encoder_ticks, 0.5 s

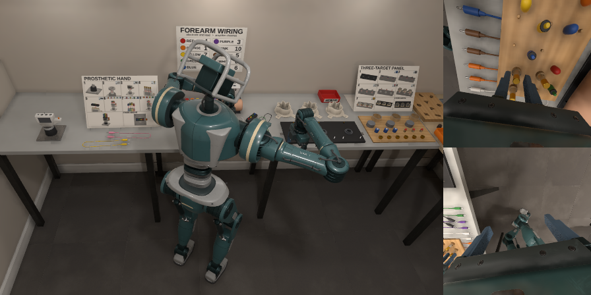R joints 102 91 -96 136 -86 94 -90, 290 -343 1023, 0 0 -100, -71 -70 0, 110. L joints 76 28 -96 91 -103 77 6, 462 101 855, 0 0 -100, 86 50 0, 28. Torso joints 431. Base. Camera -897 -477 2120, 65 28 -71, 46 -89 6
3208,3086,955,3593,1069,3121,1026,110,2907,2369,951,3089,871,2929,2114,28,431,0,0,2048

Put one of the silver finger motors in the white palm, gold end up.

3208,3086,955,3593,1069,3121,1026,110,2908,2369,951,3089,870,2929,2114,0,431,0,0,2048
